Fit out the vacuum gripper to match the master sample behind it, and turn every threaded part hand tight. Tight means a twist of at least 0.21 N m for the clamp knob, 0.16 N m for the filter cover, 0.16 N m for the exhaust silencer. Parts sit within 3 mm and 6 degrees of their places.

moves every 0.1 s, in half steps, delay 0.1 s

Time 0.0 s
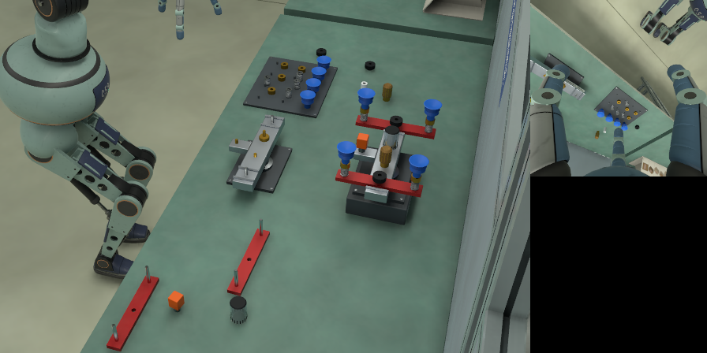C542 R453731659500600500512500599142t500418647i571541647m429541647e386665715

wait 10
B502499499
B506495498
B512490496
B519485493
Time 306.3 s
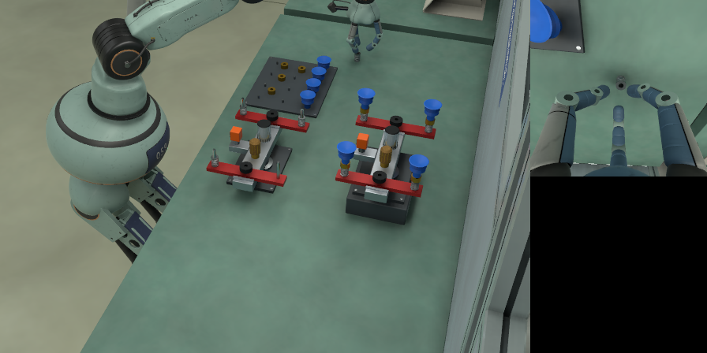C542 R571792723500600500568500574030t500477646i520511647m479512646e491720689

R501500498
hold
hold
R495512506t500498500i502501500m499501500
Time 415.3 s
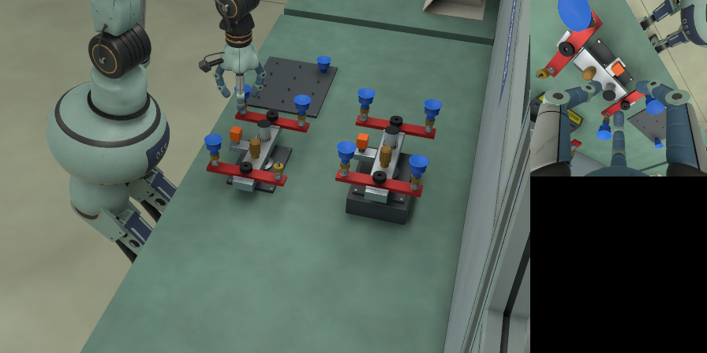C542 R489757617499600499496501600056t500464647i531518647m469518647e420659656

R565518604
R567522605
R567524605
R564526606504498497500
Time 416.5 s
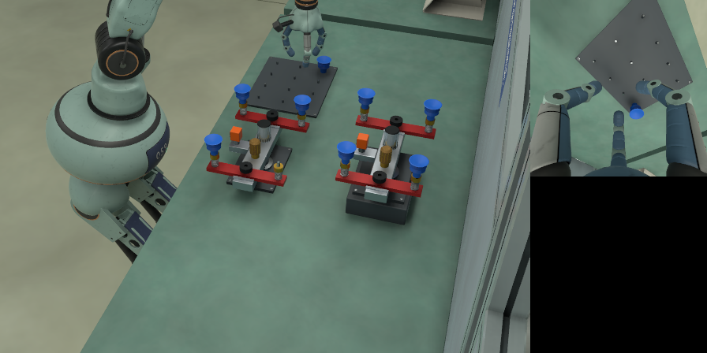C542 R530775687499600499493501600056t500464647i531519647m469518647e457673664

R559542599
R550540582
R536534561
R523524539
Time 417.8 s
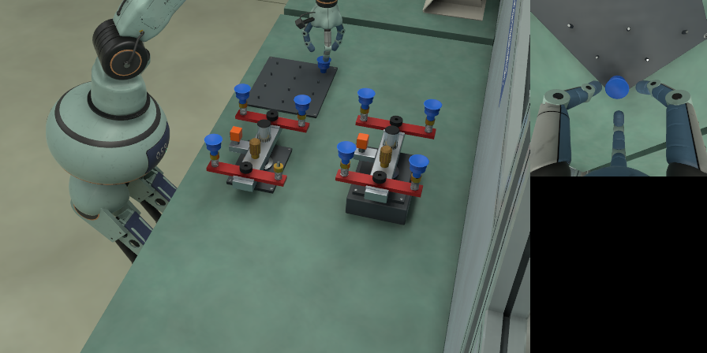C542 R543787708500600500492500600056t500464647i531519647m469518647e472685675

R499522497
R500522500
R500518500
R500512500
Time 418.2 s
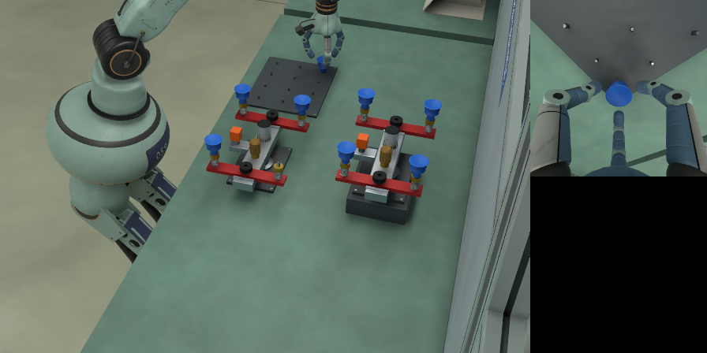C542 R543792707500600500492500600056t500464647i531519647m469518647e474687676

R500506500
hold
hold
R500500500
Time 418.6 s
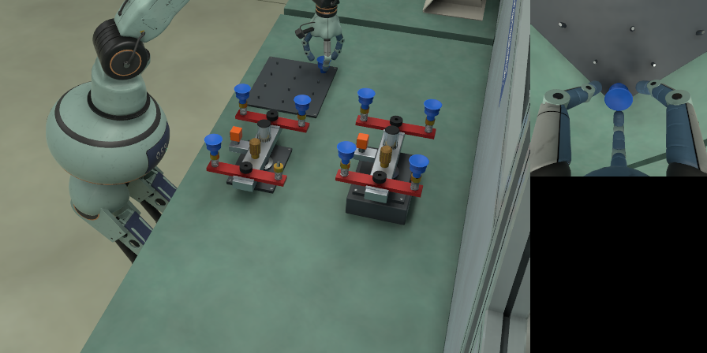C542 R543793707500600500492500600056t500464647i531519647m469518647e474687676

hold
Rt500505500i496497500m505497500
R500502500
Rt500505500i496497500m505497500
Rt500505500i495497500m505497500
Rt500505500i495498500m505497500
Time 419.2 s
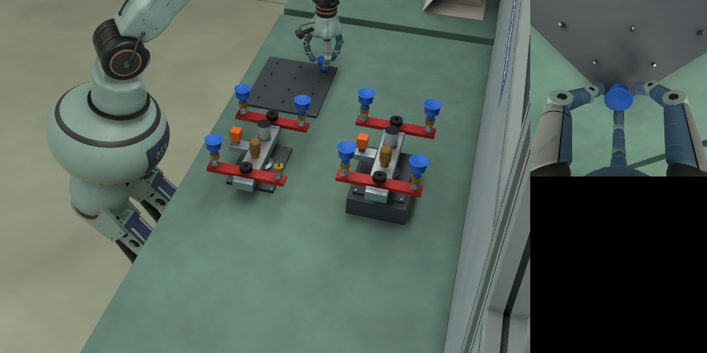C542 R543794707500600500492500600046t500469647i528516647m474515647e474688676

Rt500505500i495498500m505497500
Rt500505500i495497500m505497500
Rt500501500i496497500m501499500
Rt500505498i494496498m507496497
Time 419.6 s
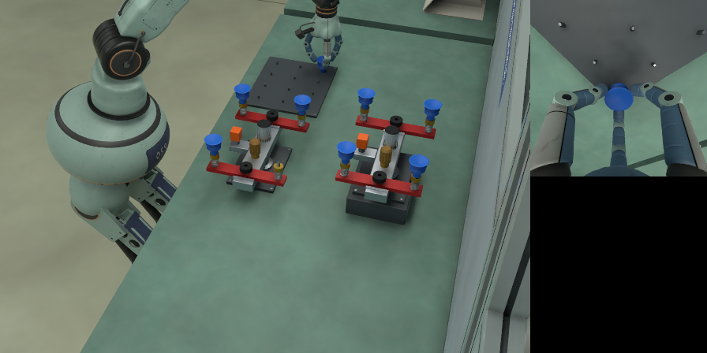C542 R543794707500600500492500600037t500474647i523514647m477513648e474688676

R500502500t500513494i485491492m517490491
Rt500517493i481489490m521488489
hold
hold
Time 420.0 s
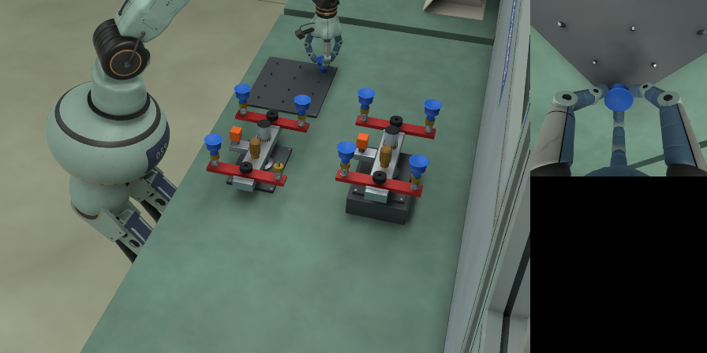C542 R543794707500600500492500600033t500475646i522513646m479513646e474688676

hold
Rm519488490
R500496500
R500488500
R499474497
R498460490
R493448469
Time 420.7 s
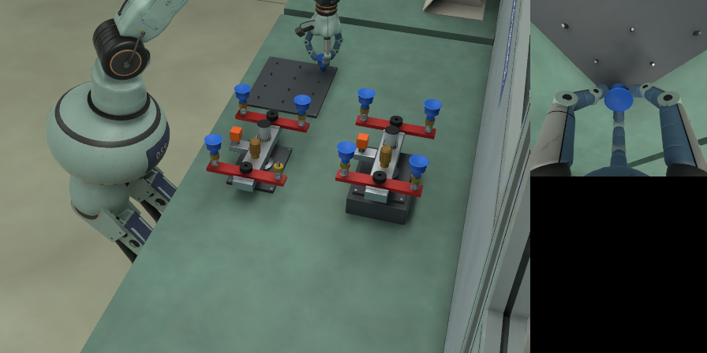C542 R542790707500600500492500600033t500475646i522513646m479513646e472685675

R487442448
R478440425
R473440409502502501500t500516493i481489490m520487489
R470444397
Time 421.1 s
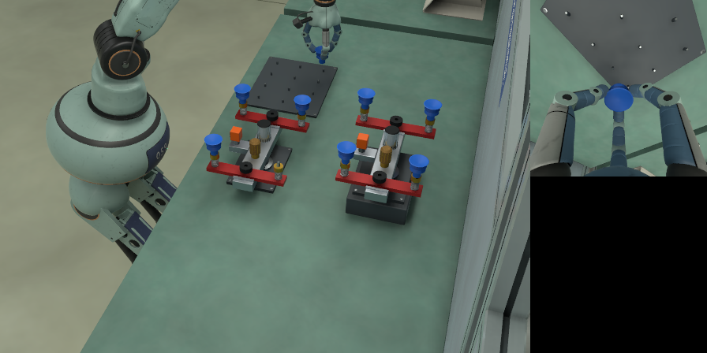C542 R539777693500600500493500600033t500475646i522513646m479513646e463676666

R469450396t500518492i478488488m523486487
R470456397t500520490i476486486m525484485
R473460396497500501500t500521490i475486486m526484484
R471462390
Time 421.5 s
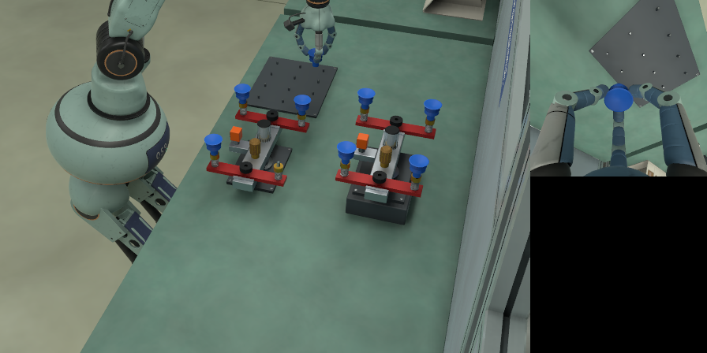C542 R534767673500600501493499600033t500475646i521513646m479512646e454671659

R471464388
R468466389499502502500
R468468389
R470470389
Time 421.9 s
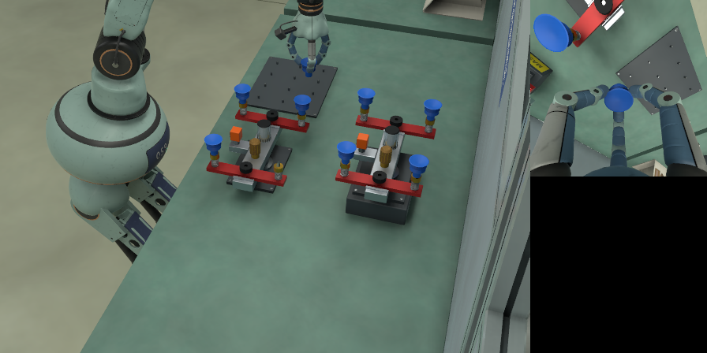C542 R527759649500600501494499600033t500476646i521513646m479512646e446667652

R470474389497502501500
R469476387
R471480388
R470484385
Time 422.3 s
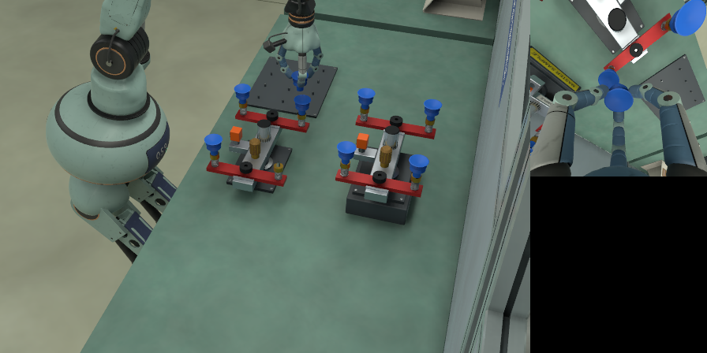C542 R520752621500600501495499600033t500476646i521513646m479512646e441665647

R471490383
R469496382
R469504387497502501500
R468514389
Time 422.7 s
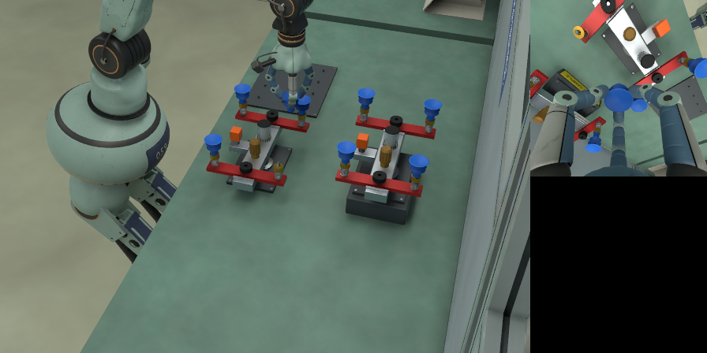C542 R513751595500600501495499600033t500476646i521513646m479512646e443667640

R471526395
R478540416
R486550445
R492544471
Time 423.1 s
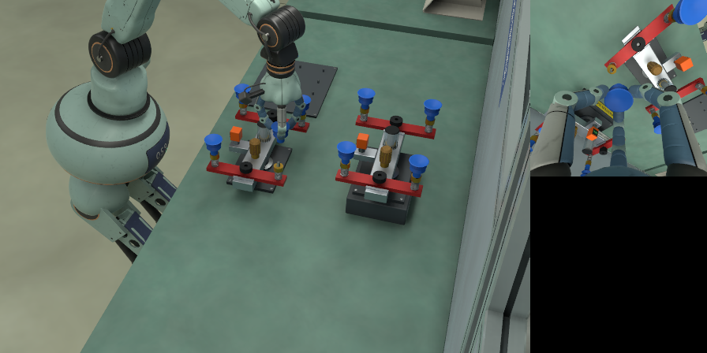C542 R508757575500600501496499600033t500476646i521513646m479512646e447671631

R497530492i476485486
R500518500t500518492i479486488m524485487
R502510501t500514494i484489492m519488490
hold
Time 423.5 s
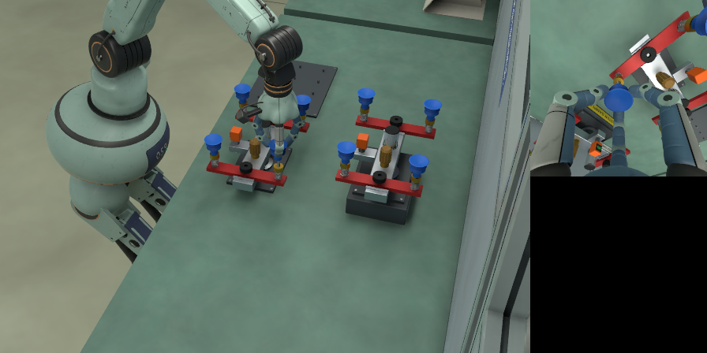C542 R507763573500600500496500600033t500475646i521512646m479513646e448672630

R500502500
Rt500515494
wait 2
R500504500
R500510500
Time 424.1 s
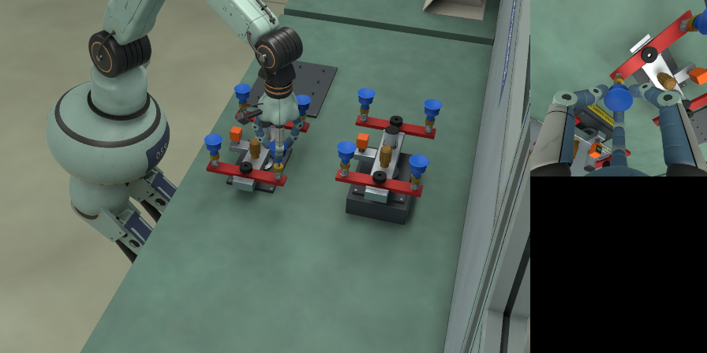C542 R507764573500600500496500600033t500475646i521512646m479513646e448672630

R499514502
R500514500
R500512500
R498512499i483491492m518487491
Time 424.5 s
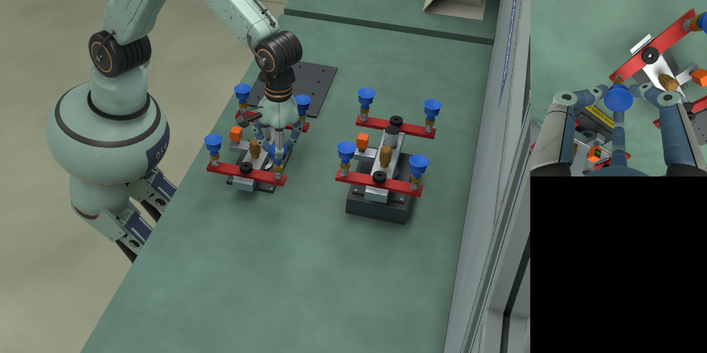C542 R507766573500600500496500600033t500475646i521512646m479513646e449673629

R498508499
R500504500
R500502500
hold
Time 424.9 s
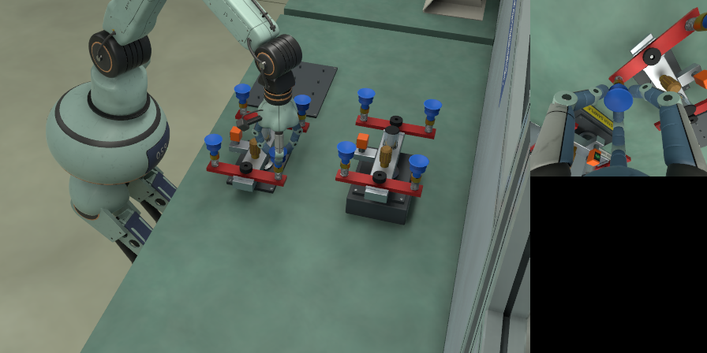C542 R507768573500600500496500600033t500475646i521513646m478512647e449673629

hold
R500504500
R500508500
R500510500t500516493i482489491m520487489
R498510499t500518492i480487489m523485487
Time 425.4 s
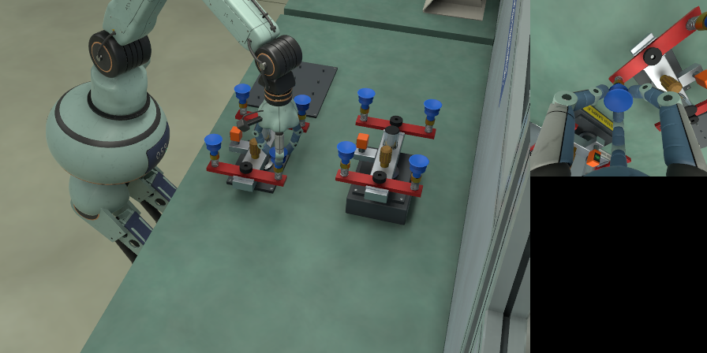C542 R507769573500600499496501600033t500475646i520513645m478512646e449673629

R498510499t499520491i478486488m526484485
Rt499521490i477485487m527483484
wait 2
R498506499t499515494i484489492m520487490
R498500499t499511496i489492495m515490493
R498498499t499508497i493494497m511492495
R498496499t499506498i496496498m509494496
R498494499t500505498i498497499m507495497
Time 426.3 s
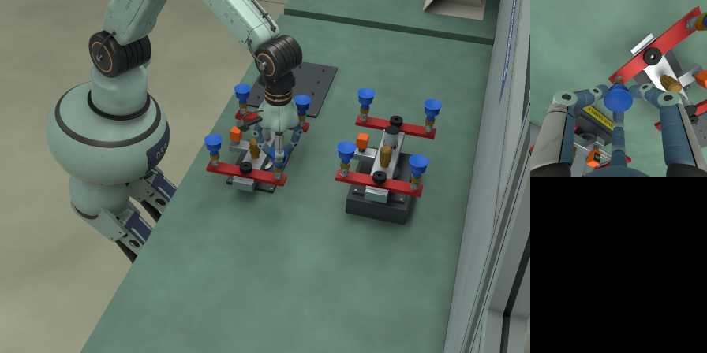C542 R507768573500600500496500600034t500475646i521513646m477512647e449673629

Rt500504499i499498500m506496498
Rt500503499i500498500m505496498
Rm505497498
Rt500502499m504497498
Ri500499500
Rm504497499
Rt500502500i501499500
Rm503498499
R500500500t500501500i500499500m501499499
Rt500499500i500501500m499500500
R499492502t500496500i502502500m497501500
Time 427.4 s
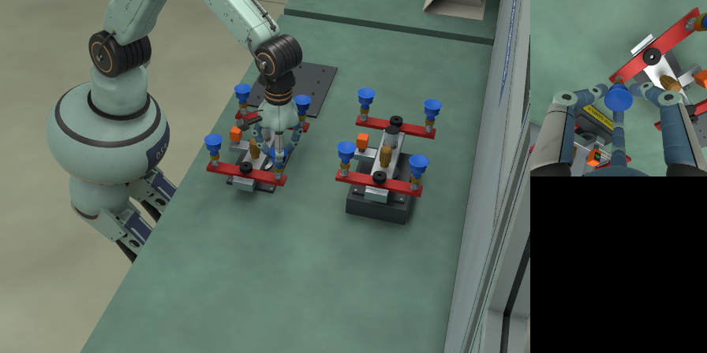C542 R507768573500600500496500600038t500473647i523513647m476514647e449673629

R496480503t500494500i504503500m496502500
R488468510500498500500t500486500i512507500m487508499
R476460519500494500500t500489500m490507499
R462452530500490500500m493505499
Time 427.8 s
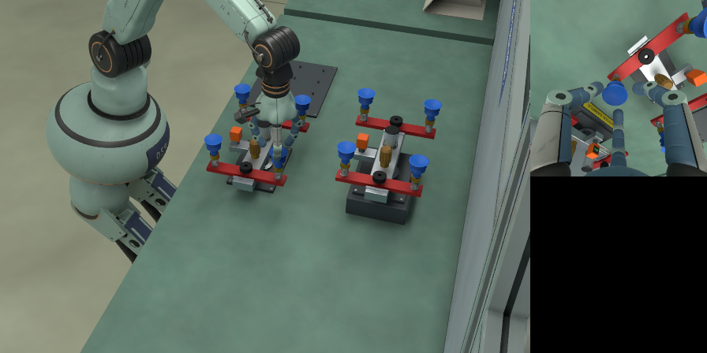C542 R504762575500600499494501600060t500461647i532518647m466519647e445670632

R451448538502488501500
R445448541502486501500
R443448540500484500500
R442450542500484500500
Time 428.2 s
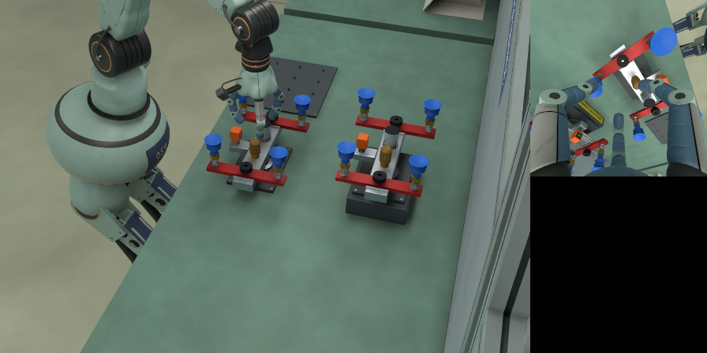C542 R494751582500600500485500599066t500459647i535520647m464521647e437665640

R444452543502486501500
R447458540502486501500
R453466534501488503500
R466478527501492503500
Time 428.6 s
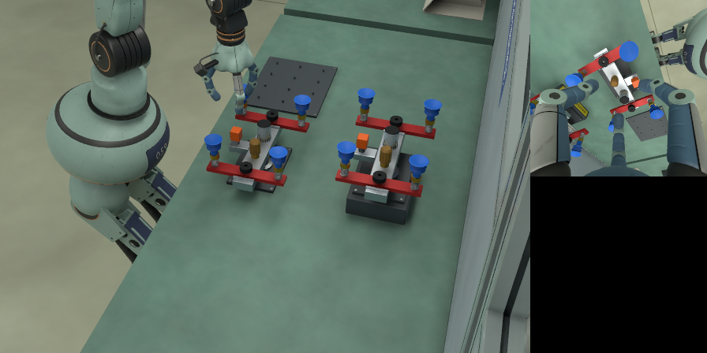C542 R481741592500600499473501596066t500459647i535520647m464521647e423660655

R479492518502494501500
R489498508
R496502503
R500502500
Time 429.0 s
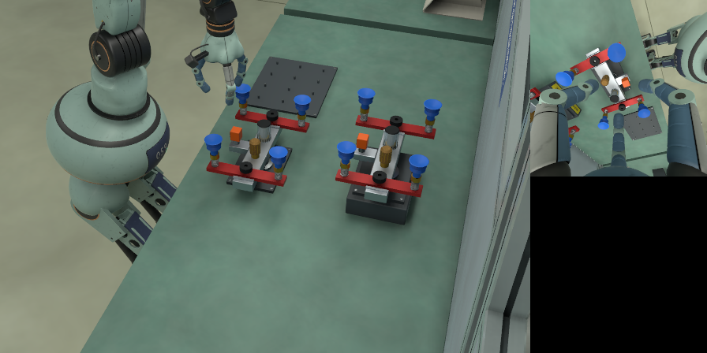C542 R477740594500600500470500595066t500459647i535520647m464521647e420659657

hold
hold
hold
hold
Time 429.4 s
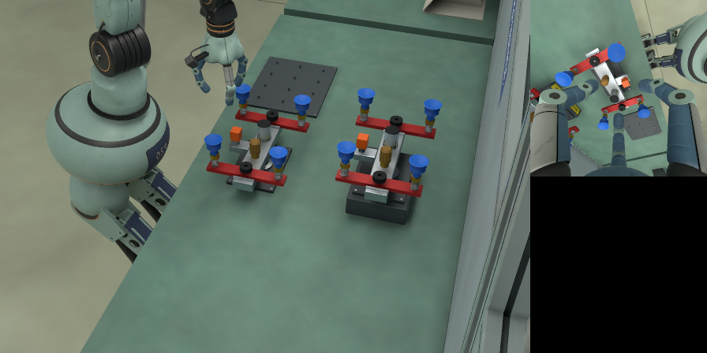C542 R477740594500600500470500596066t500459647i535520647m464521647e420659657

hold
hold
hold
hold
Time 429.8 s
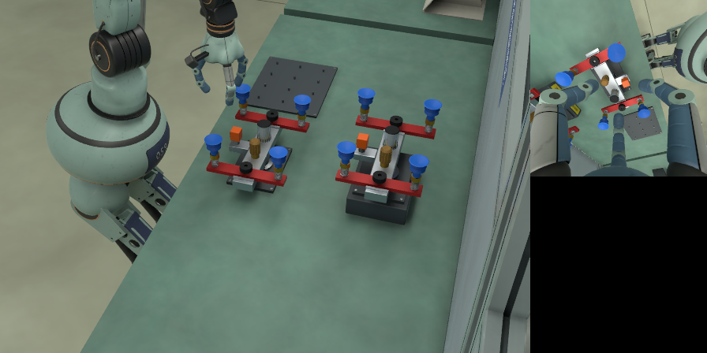C542 R478740594500600500470500596066t500459647i535520647m464521647e420659657

done
